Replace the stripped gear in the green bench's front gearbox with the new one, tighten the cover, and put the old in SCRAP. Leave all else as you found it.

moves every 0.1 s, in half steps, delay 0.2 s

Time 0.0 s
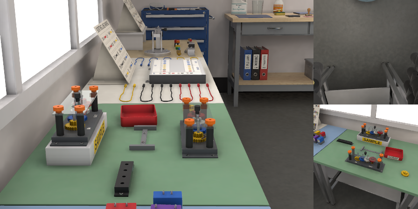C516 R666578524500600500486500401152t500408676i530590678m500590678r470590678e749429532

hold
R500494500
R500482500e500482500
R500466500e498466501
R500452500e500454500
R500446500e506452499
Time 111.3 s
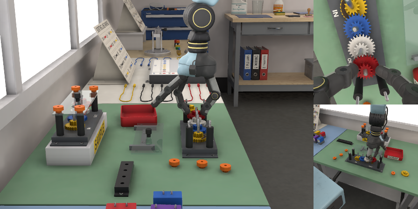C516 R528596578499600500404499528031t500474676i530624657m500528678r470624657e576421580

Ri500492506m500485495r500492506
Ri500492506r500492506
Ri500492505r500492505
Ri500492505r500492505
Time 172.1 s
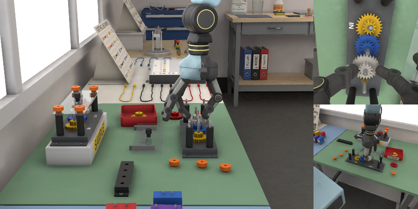C516 R528597569499600499400499498031t500475676i530594677m500529678r470596676e575422581

hold
hold
hold
R500500500t500504498i500508496m500490497r500507496
Rt500497500i500520488m500497499r500520488
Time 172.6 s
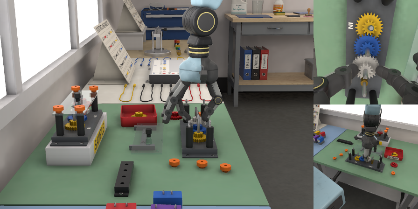C516 R528598569499600499400499498031t500475676i530594677m500529678r470596676e574423580

Rt500492500i500521487m500502500r500520488
Rt500492500i500516489m500504500r500516489
Ri500513491r500513490
Rt500497500i500509493
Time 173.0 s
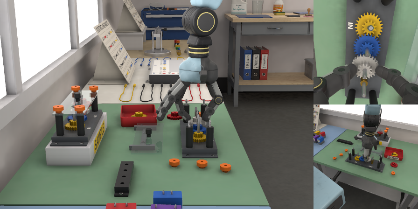C516 R528598569499600499400499498035t500470676i530613666m500529678r470614666e574423580

Ri500506495
hold
hold
R500482500i500501499
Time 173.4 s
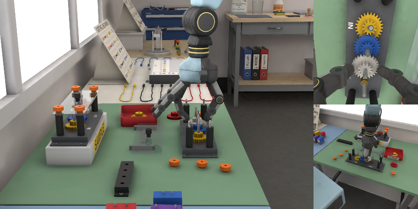C516 R528598569499600499400499498042t500466676i530623658m500532678r470624657e574423580

R499460503500502500500e534478515
R495438516500512500500e552466519
R491432533500528500500
R480444562500546500500
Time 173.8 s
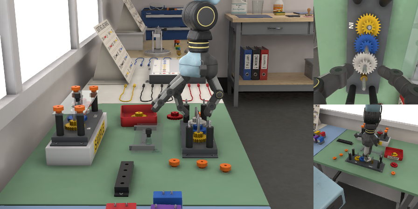C516 R528593569498600499400498499043t500466676i530625657m500532678r470625657e577420581

R473466586499560498500
R468488603499572498500
R467500605500578500500
R470506602502580499500
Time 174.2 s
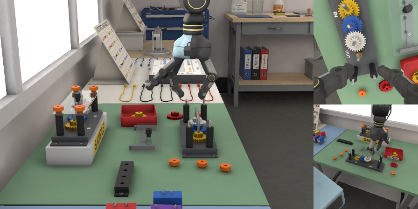C516 R524583583499600499406499535043t500466676i530625657m500532678r470625657e586415584

R471512603502578499500
R470526602503574501500
R472540594503570501500e459544525
R479556569503558501500
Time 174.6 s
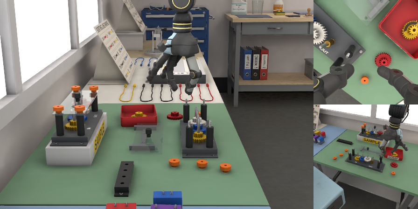C516 R517584605500600500440500580043t500466676i530625657m500532678r470625657e582419589

R487568546503544501500
R493562520503526501500
R498544505
R500522500
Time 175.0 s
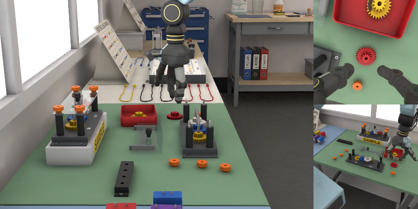C516 R513596618500600501475499597043t500466676i530625657m500532678r470625657e573429594

R502508499
hold
hold
R500512500
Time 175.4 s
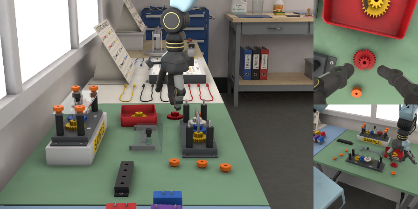C516 R513601618500600502477498597043t500466676i530625657m500532678r470625657e569433594

R500526500
R500532500
R499528498
R501522497
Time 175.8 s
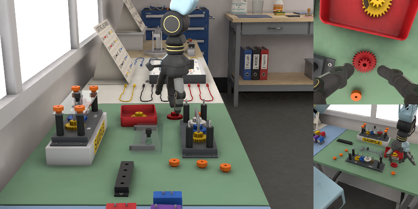C516 R513603618500600502477498597043t500466676i530625657m500532678r470625657e568435594

R500518500
hold
hold
hold
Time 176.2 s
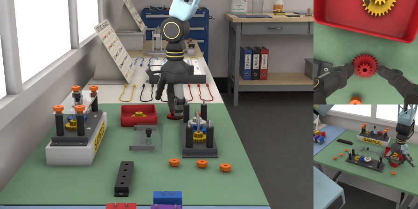C516 R513609618500600502477498597043t500466676i530625657m500532678r470625657e565438595

hold
Rt500501500m500498500
Rt500504500m500495500
hold
Rt500504500m500495500
Rt500504500m500495500
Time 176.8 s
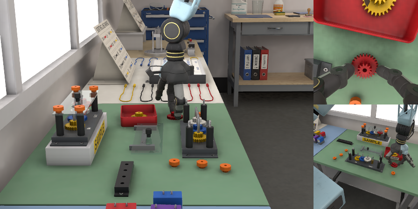C516 R513609618500600502477498597040t500467676i530625657m500530678r470625657e565438595

Rt500504500m500499500
Rt500504501m500501500
Rt500499500m500499499
Rt500502499i500498502m500493498r500499501
Rt500505498i500494505m500488497r500496504
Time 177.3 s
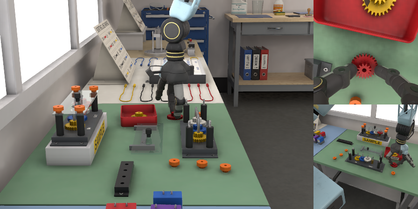C516 R513609618500600502477498597031t500472676i530625657m500527678r470625657e565438595

Rt500508498i500493506m500485496r500491507
Ri500492506r500491507
Ri500492506r500492506
Ri500492506r500492506
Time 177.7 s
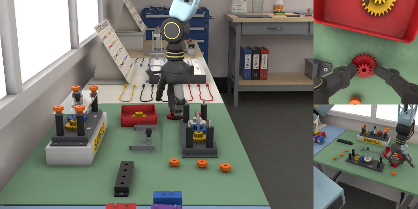C516 R513608618500600502477498597031t500472676i530620661m500526678r470620661e565438595

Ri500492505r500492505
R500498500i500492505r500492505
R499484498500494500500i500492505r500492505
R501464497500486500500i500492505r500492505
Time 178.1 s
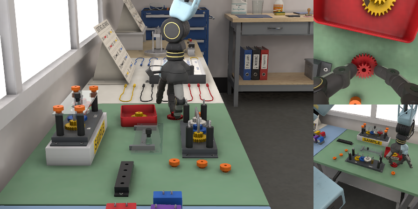C516 R513608618500600502477498597031t500472676i530611668m500526678r470610668e565438595

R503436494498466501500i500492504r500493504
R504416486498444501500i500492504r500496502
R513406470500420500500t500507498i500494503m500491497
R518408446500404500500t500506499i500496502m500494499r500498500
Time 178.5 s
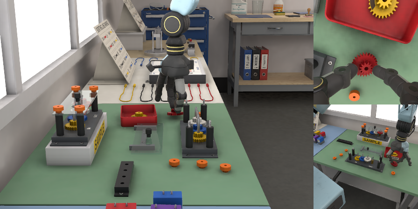C516 R513602617499600502465498594019t500476675i530601673m500517676r470601674e570433595

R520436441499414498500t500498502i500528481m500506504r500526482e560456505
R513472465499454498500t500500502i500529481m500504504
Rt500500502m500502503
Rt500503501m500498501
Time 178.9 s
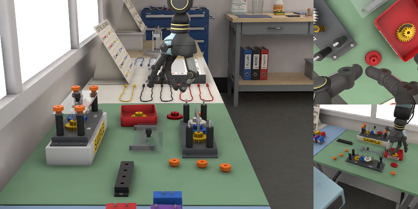C516 R517584608498600501418498557005t500482674i530601673m500510675r470604672e584421595

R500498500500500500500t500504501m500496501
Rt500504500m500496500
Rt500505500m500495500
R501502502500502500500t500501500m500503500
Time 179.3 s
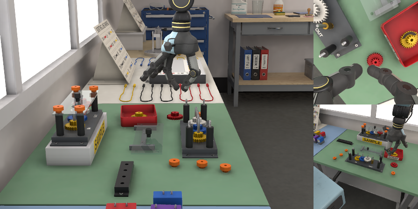C516 R517583607498600501415498552007t500482676i530624657m500512678r470624657e585420595

R496504514500510500500t500496500m500508500
R491508528500522500500t500491500m500512500
R485524543500542500500t500489500m500512500
R484544550500560500500t500488500m500512500
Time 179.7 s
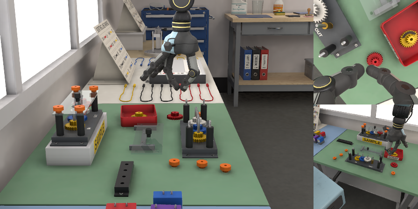C516 R517583608498600501416498554004t500485676i530624657m500512678r470624657e585421595

R486560540500568500500t500488500m500512500
R490566524500564500500t500491500
R497556511500548500500
R500542504500530500500
